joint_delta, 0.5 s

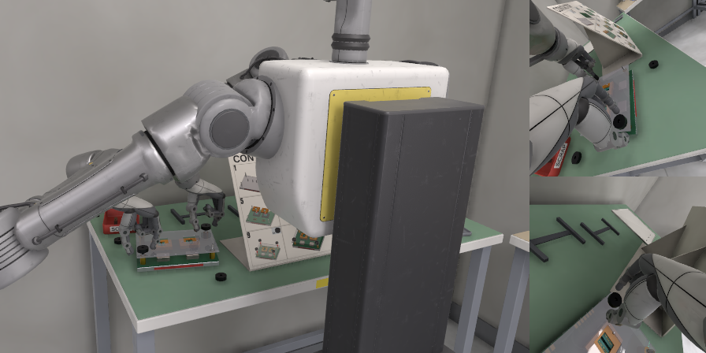R joints 100 0 -114 67 -79 88 -17, 510 76 64, 0 0 -100, 15 -99 0, 25, tips 14 22 134, 16 80 136, 6 47 80, -11 43 71. L joints 9 60 -21 130 81 -70 -36, 441 271 63, 0 0 -100, -15 99 0, 25, tips 14 -22 134, 16 -80 136, 7 -47 80, -11 -43 71. Torso joints 814. Base. Camera -638 564 589, 83 -48 -30, -49 -87 4

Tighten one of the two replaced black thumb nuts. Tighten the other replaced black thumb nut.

R471479565485453558524499t500500500i500500500m500500500r500500499 L455533536512530514470499t500499500i500500500m500500500r500500499 T498 B500500500
